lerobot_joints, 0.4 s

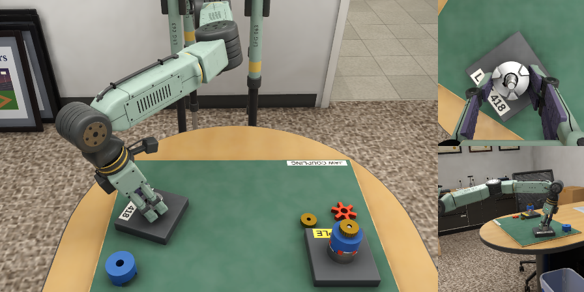R joints -15 100 99 54 -98 -108 14, 832 -70 64, -21 27 -94, 78 63 0, 53. Torso joints 561. Base. Camera 1368 136 674, -76 -8 -64, -9 100 -1
{"j1.pos": -15.0, "j2.pos": 99.6, "j3.pos": 99.3, "j4.pos": 53.8, "j5.pos": -98.4, "j6.pos": -107.6, "j7.pos": 13.9, "grip.pos": 44, "t1.pos": 560.8, "forward.pos": 0.0, "left.pos": 0.0, "turn_left.pos": 0.0}

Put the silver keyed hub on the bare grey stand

{"j1.pos": -15.2, "j2.pos": 99.7, "j3.pos": 99.7, "j4.pos": 54.2, "j5.pos": -98.9, "j6.pos": -107.3, "j7.pos": 13.7, "grip.pos": 57, "t1.pos": 560.4, "forward.pos": 0.0, "left.pos": 0.0, "turn_left.pos": 0.0}
